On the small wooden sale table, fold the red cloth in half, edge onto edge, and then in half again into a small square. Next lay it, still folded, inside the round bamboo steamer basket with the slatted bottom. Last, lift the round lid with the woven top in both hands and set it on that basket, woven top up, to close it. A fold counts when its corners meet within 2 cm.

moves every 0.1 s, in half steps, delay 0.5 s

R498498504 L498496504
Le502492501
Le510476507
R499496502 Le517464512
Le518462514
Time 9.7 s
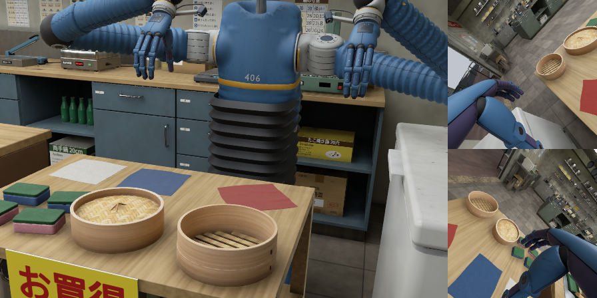C517 R459539555500600500468500405116t515473639i523611642m506611642r489611637e363519639 L577540515500600500532500595116t515527639i523389642m506389642r490388637e685550572

Le516464513
L499496502e511468509
Le511470509
Le509472508
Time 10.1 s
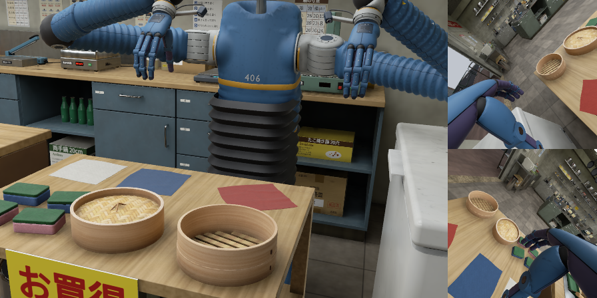C517 R459539555500600500468500405116t515473639i523611642m506611642r489611637e363520639 L577540515500600500532500595116t515527639i523389642m506389642r490388637e686548573

Le510468511
Le510470511
Le509468510
Le506476507
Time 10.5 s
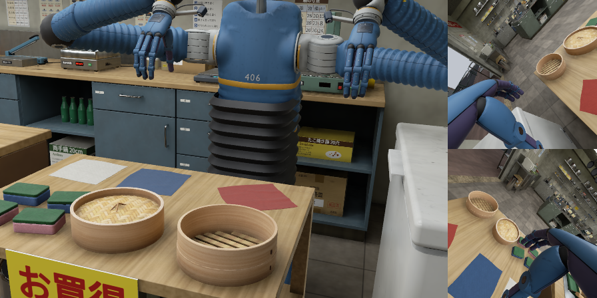C517 R459539555500600500468500405116t515473639i523611642m506611642r489611637e364519639 L577540515500600500532499595116t515527639i523389642m506389642r490388637e689539576

Le504476506
Le506478507
hold
hold
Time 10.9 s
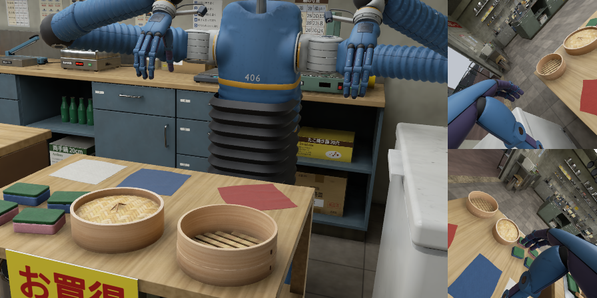C517 R459539555500600500468500405116t515473639i523611642m506611642r489611637e364519639 L577540515500600500532500595116t515527639i523389642m506389642r490388637e692532578

hold
hold
R525526487502490496500t500503501i500497500m500497500r500497500 L479524513503492503500t500497501i500504500m500503500r500503500
R552554470506478492500t500506502i500493500m500493500r500493500 L459554524506482507500t500494502i500507500m500507500r500507500
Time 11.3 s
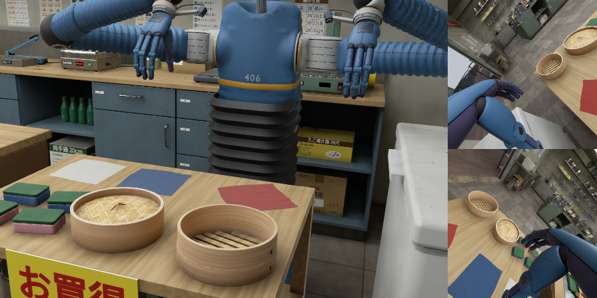C517 R459539555500600500468500405116t515473639i523611642m506611642r489611637e364519639 L577540515500600500532500595116t515527639i523389642m506389642r490388637e693527580

R563572460508474491500t500509502i500490500m500490500r500490500 L451570527508480508500t500491502i500510500m500510500r500510500
R563570460508474491500t500510501i500490500m500489500r500489500e527544453 L451568527508480508500t500490501i500510500m500511500r500511500
R564568462506474492500t500509503i500490500m500489500r500490500 L451564529508478508500t500491503i500510500m500511500r500510500
R564566462506474492500t500508502i500490500m500490500r500490500 L450564531508478508500t500492501i500510500m500510500r500510500
R564568462507476490500t500511500i500489500m500490500r500490500 L452566531508480508500t500489500i500510500m500510500r500510500
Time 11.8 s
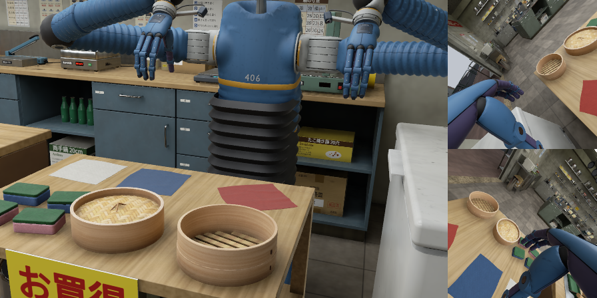C517 R461541554501600501471501404116t515474639i523610642m506610642r489611637e364521638 L575542516499600501530499595116t515526639i523390642m506390642r490389637e693527580

R565570461507476490500t500512500i500489500m500490500r500489500 L452568530507480509500t499488500i500511500m500510500r500511500e472524473
R565570461507474490500t500504499i500489500m500489500r500489500 L453568528507480509500t499495499i500511500m500511500r500511500e466522472
R565568461507474490500t500503500i500490500m500489500r500489500 L451566529508480508500t500497500i500511500m500511500r500511500e468526469
R565566461505474489500t500504498i500490500m500489500r500489500 L451564529508478508500t501496498i500510500m500511500r500511500
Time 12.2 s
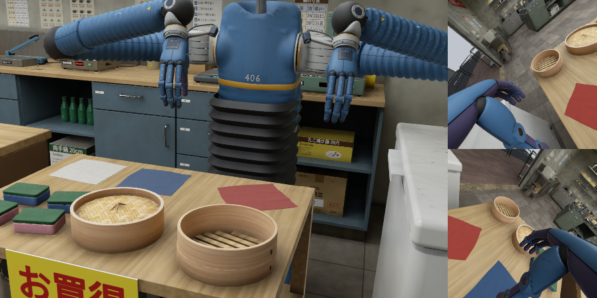C517 R475556545506600508490508401097t515485642i523597642m506597642r490597637e370530627 L565557521493600506515495599096t515514642i523403642m506403642r490403637e689531575

R564572462505476489500t500507499i500489500m500489500r500490500e546556459 L452570530508480508500t501493499i500510500m500511500r500511500
R557568464504478491500t500506500i500494500m500495500r500495500e544548464 L456566527505482509500t500494501i500506500m500506500r500505500
R549566471501480492500t500507501i500495500m500495500r500495500e541550472 L463566525502484505500t500492501i500505500m500505500r500505500
R536570483495486491500t500509501i500496500m500496500r500496500e524556489 L472568519497488503500t500491501i500504500m500504500r500504500
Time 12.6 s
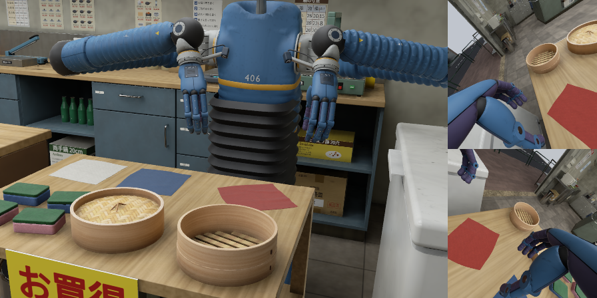C517 R489572537510598515509515402072t515496645i523583642m506583642r490584637e378540617 L555572527485598510500490599072t514504645i523417642m506417642r490416637e683536569

R519568491490492493500t500510501 L481568514491492501500t500489501m500503500
R507570499485496494500t500503500i500499500m500499500 L491570511488496497500t500499500m500501500
R501566503485498495500t500504500i500497499m500498499 L495566507486500496500t500496500i500504499m500502499
R499542506491500496500t500501500i500500499m500499500 L498542504490500498500i500501500m501500500e496518500
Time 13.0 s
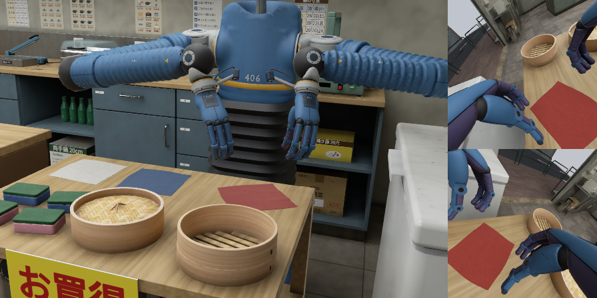C517 R503587528513597522528518406054t515501643i523570642m506570642r490571637e388550609 L544587532478597512486484598054t515498643i523430642m506430642r490429637e676542563

Rt500505500i500501500m500500501 Lt500495500i500499500m500500501
Ri500499500m500499500 Li500499500m500500501
Rt499501500i500500501m500501500 Li500499500m499500500
R497498501t499500500 Lm500500499
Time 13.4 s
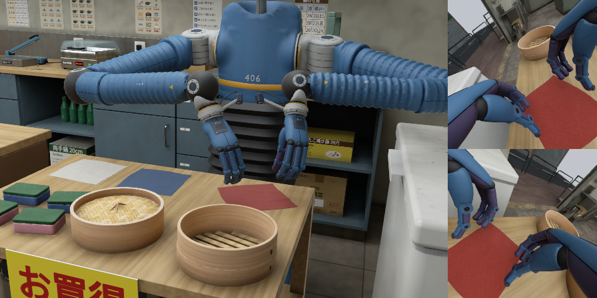C517 R508602525516597518536511407040t515512644i523566642m506567642r490567637e390561609 L540602535477597506480489597039t515488644i523433642m506434642r490433637e671550560

Rm500501500 L499496502
hold
R497494503 L498494504
L498492504
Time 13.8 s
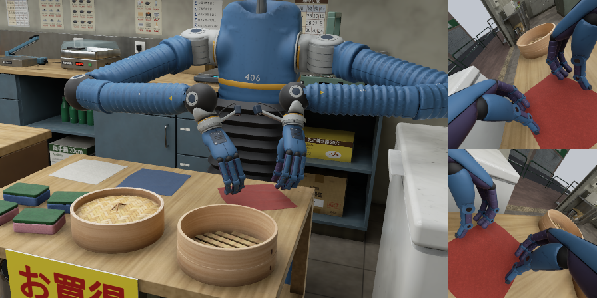C517 R509608526518597514536507407035t515516644i523566642m506566642r490567637e389565611 L540608535477597502480493598035t515484644i523434642m506434643r490433637e671552561

hold
R499496502
hold
hold
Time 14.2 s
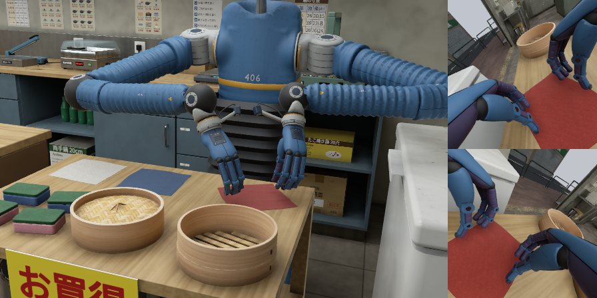C517 R508608525518597514536507407035t515516644i523566642m506566642r490567637e389565611 L540608535477597502480493598034t515483644i523434642m506434642r490433637e671552561

R503510503492500499500 L503512503494500498500
R505524504488500497500 L505524504489500495500
R505528504 L503526503
R501518503496500498500 L501518503496500500500
R501516503 L499516502
R499514502498500499500 L499514502498500499500
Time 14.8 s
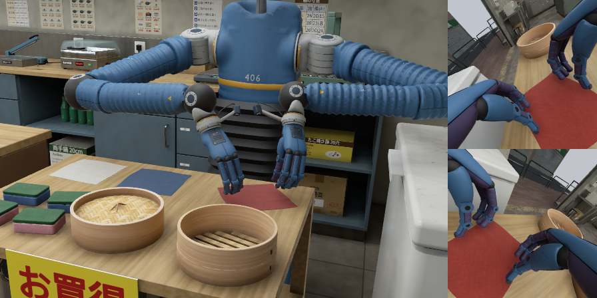C517 R508608525518597514536507407035t515516644i523566642m506566642r490567637e389565611 L540607535477597502480493598034t515483644i523434642m506434642r490433637e671552561

R499506502 L499508502
Re501498498
Lt499500500m500499501
hold
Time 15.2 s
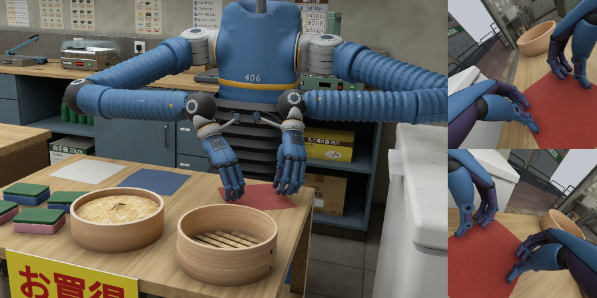C517 R509613525519598509536502407035t515516644i523566642m506566642r490567637e389569613 L541613535479598497480498598034t515483644i523434642m506434642r490433637e671554561

Rt500501500m500501501
R500502500t500503500i500498500m500498501r500497500 Lt499498500i500502500m500502501r500502500
R499502497502500501500t500504500i500497499m500500501r500494500 L501500498502500501500t499496500m500501500r500505500
R500502496504500502500t500509501i500495499m500499500r500494500 L500502496504500502500t500491501i500504499r500505500
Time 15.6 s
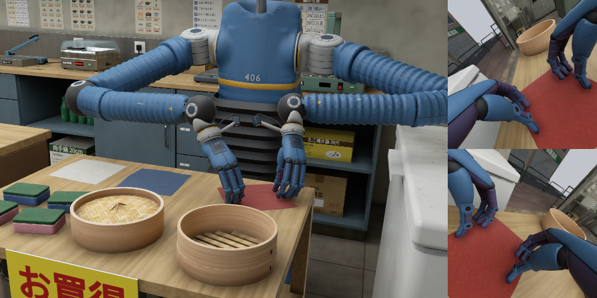C517 R509615525519598508536501407035t515516644i523566642m506566641r490567637e389570614 L541615535479598497480499598034t516483644i523434642m506434641r490433637e671556561

R500502496506500502500t500512501i499493498m500498500r500495500 L501502494506500501500t500488501i499505499m500502500r500504500
R500502496506500502500m500498500r500497500 L502502494506500501500t500488501i499505499m500502500r500503500
R501502494506500501500t500509500i499496499m500498500r500497500 L502502494506500502500m500502500
R501504494508502501500t500507500i500497500m500498500r500497500 L502502494506500502500t500493499i500503499m500502500r500503500
R501502494507502503500t500506499i500497500m500498500 L502502494506500501500t500493499m500502500
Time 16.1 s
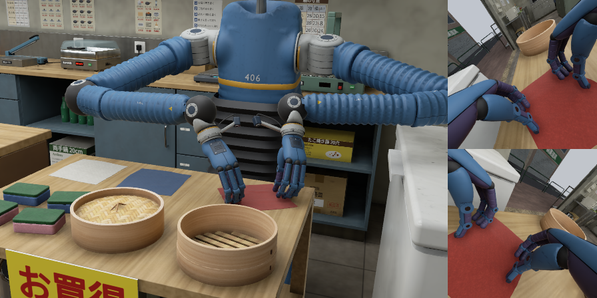C517 R509615525519598509536501407030t515519644i523563642m506564641r490563637e389570613 L541615534479598497480498598031t515481644i523436642m506436641r490437637e671555562

R500502496507500503500t500506500i500497500m500498501r500498501 L502502494508500501500i500503500m500502501r500503500
R500502496508500501500t500506500i500497500m500498501r500498501 L501500494508500501500t500494500i500504500m500503501r500503501
R500502496508500501500t500506500i500496500m500497501r500497501 L502500496507500503500t500494500i500505500m500503501r500503501
R500502496507500503500 L502500496507500503500t500494500i500505500m500503501r500503501
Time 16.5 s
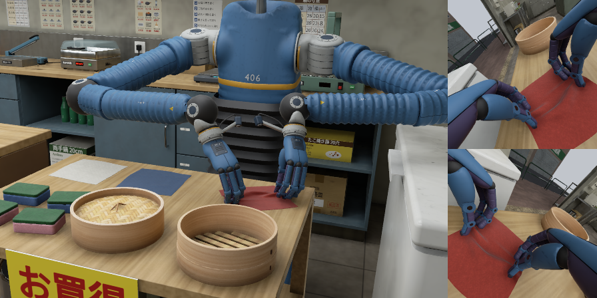C517 R510615524518598513536505407017t515527645i522557640m506561641r490558637e391569611 L542615533478597501480494598018t516473645i522441641m506439641r490440637e672555562

R501502498507500503500t500504499i500497500m500498501r500498501 L501502498508500501500t500495499i500504500r500503500
R499502497506500501500t500504499i500497500m500498501r500498500 L501502498506500501500t500495499i500504500m500502501r500503500
R498504499504500500500t500505499m500498501r500498500 L500502500504500502500m500502501e500496500
Rt500505499i500496499m500497501r500497500 Lt500493499i499505499m500502501r500503501
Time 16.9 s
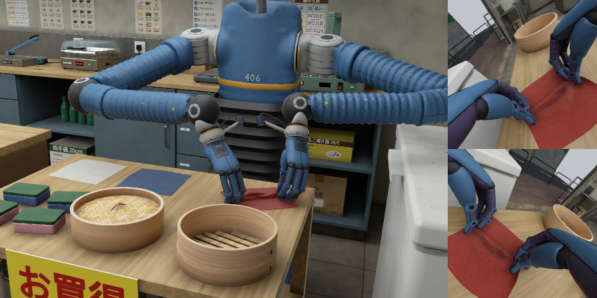C517 R510615522517597518536511407007t515534645i522553640m506557640r490554637e393567608 L542615532477597506480489597008t516467644i522444640m506444640r490445637e673555562

Rt500506499i500496499 L498500504502500501500m500502501
Rt500507499i499496499r500497500 Lt500492499i499505499r499502500
Rt500508499i499496499m500498500 Lm500502500
Ri499496499r500498500 Lt500491499i500505498r500501500
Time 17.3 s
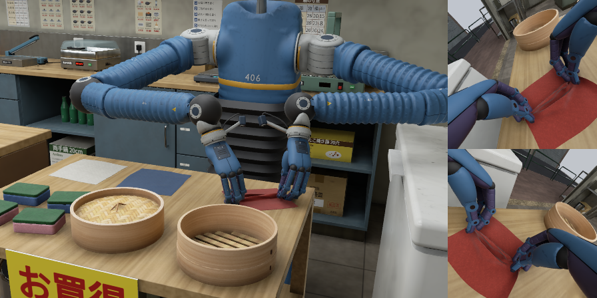C517 R510615521515596523536516408000t515537644i522550641m506553640r490550637e395566606 L542615531475596511481484597000t516463644i522448641m506448640r490450637e674554563

Li500505498
R498498506502500501500m499498501 L498496506m499502500
R495482511504500502500i500496499 L497480512504500502500i499505498r500501500
R494462519507500503500t501509499m500497500r500499500 L494460519506500502500
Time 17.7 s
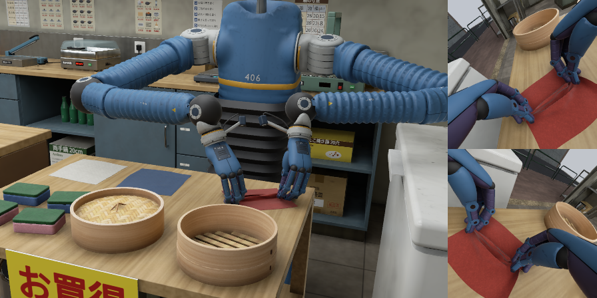C517 R510615521515596523536516408000t515537644i522548641m506550640r490546637e395566606 L542615531475596512481483597000t515464644i522450642m506450640r489453637e674553563

R492446523510500502500i499496499r500498500 L494446524510500502500t500493500m500503500
R492444525512500503500t500503500i499497500m500497500e497466492 L493444525512500503500t500496499i499503499m500502500
R491448527515500505500t500502500 L491448527515500505500t500497500
R492452529521500507500t500503500r500499500 L489452530522500505500m500501500e500482496
R490454533527500507500t500505499i500496498m500498499 L489456535527500507500r500501500e499484497
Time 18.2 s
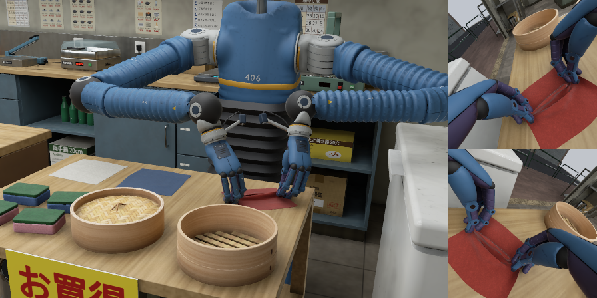C517 R510613522514596525536518408000t515538643i523547641m506550642r490545637e395566606 L542613532474596513481481596000t515463644i523450642m506450641r490454637e674553563

R489460535531500509500t500507499i499496498 L490460533531500509500t501495499i500504499m500502499e500492500
R492484523527500507500t501508499i499496498m500498499 L495482522527500507500t501494499e506500502
R498504506521500507500t501510499i499495498m500497499 L498504506521502507500t501492499
R505522485514500504500t501508499i499496498 L504522486514502504500t500493500i499504499
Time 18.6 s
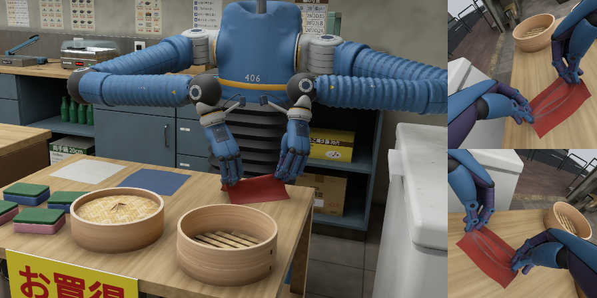C517 R508602528512593534535528411000t515537644i523547642m506548642r490543637e394559605 L540602538472593522481472594000t515464644i523450642m506451642r490455637e674550562

R509524469508500501500t500505500i499497499m500498500 L509526469508500501500t500496500i499503499m500502500
R510528461504500502500 L513526460
R512526457m500498499 L512524457
R512524457 L512524457
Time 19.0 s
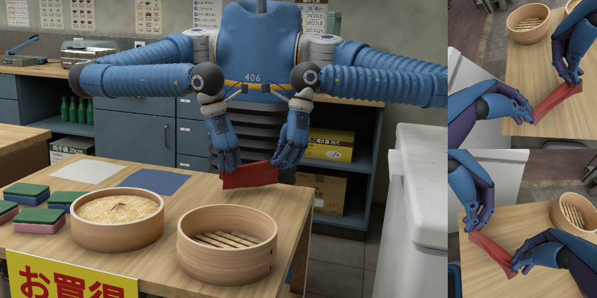C517 R506597534506585553532548419000t515537643i523546642m506548642r490542637e397553601 L539597544466584541484451586000t515464643i523451642m506451642r490456637e675547563

R512522462 L510524461
R511522464496500498500 L510522463496500498500
R511522465494500498500e528510486 L509522465494500499500
R509524465492500499500 L511522465494500499500
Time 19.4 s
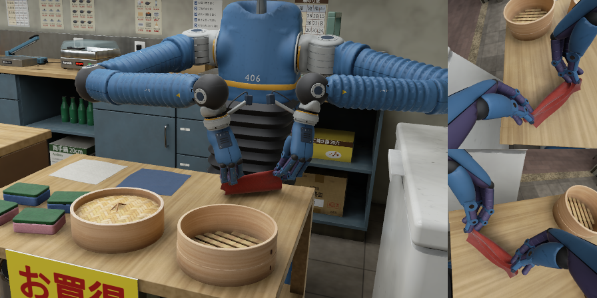C517 R508602527506582557532552421000t515537644i523546642m506548642r490542637e403555597 L541602537466583545484448584000t515464644i523451642m506451642r490456637e676549564

R508520466 L510520467494500498500
R504512480496500498500 L506512481
R500502496 L501502494
L499496502497498501500
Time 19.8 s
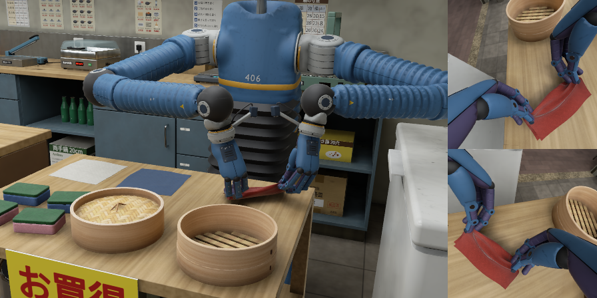C517 R511608518506583556532551420000t515537644i523546642m506548642r490542637e410557593 L543608528466583544484449585000t515464644i523451642m506451642r490456637e676551564

hold
hold
hold
hold
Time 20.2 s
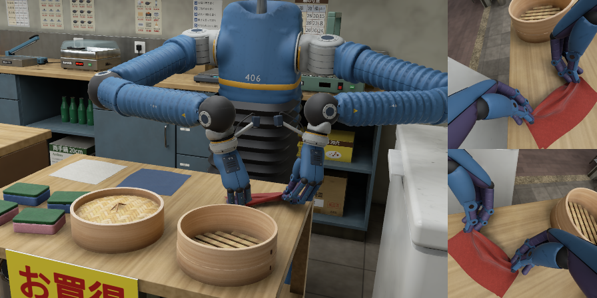C517 R513612512506584553532549419000t515537644i523546642m506548642r490542637e414559591 L545612522467585542484451586000t515464644i523451642m506451642r490456637e675552564

R501496503
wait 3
Rt501504499i499498499 Lm500501499
Rt500501500i500501500m500500499r499504501 Lt500499500i500501500m500500499r500497500
Rt500497500i500504500m500503500r500508500 Lt500503500i500498500m500498500r500493500
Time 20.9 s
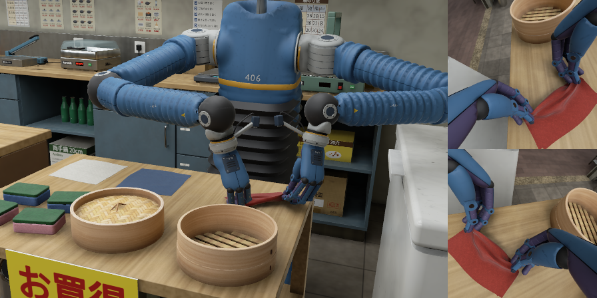C517 R513612513507585553533548419000t515537644i523546642m506548642r490542637e413559592 L545612522466585541484452586000t515464644i523451642m506451642r490456637e676552564

Rt500495501i500505500r500509500 Lt500504500m500498500r500493500
Li500498500
Rm500501500
R499498502t500497500i500502500m500503500r500503500 Lt500503500i500497500m500497500r500497500
Ri500502500 Lt500503500r500497500
hold
Lt500502500
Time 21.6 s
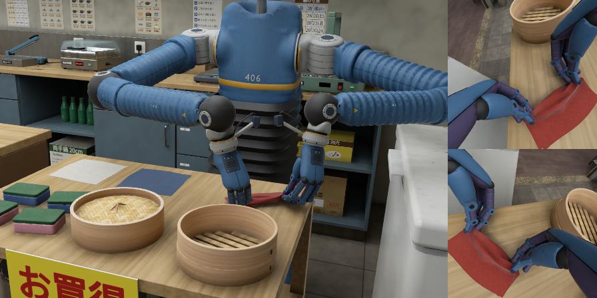C517 R513612513507585553533548419001t515534644i523550642m506550642r490549637e414559592 L545612522466585541484452586002t515467644i523450642m506449642r490450637e676552564

Rt500497500i500503500m500503500r500503500 Lt500504500i500498500m500497500r500497500
L500496500
R499496502 Li500498500
Lt500502500
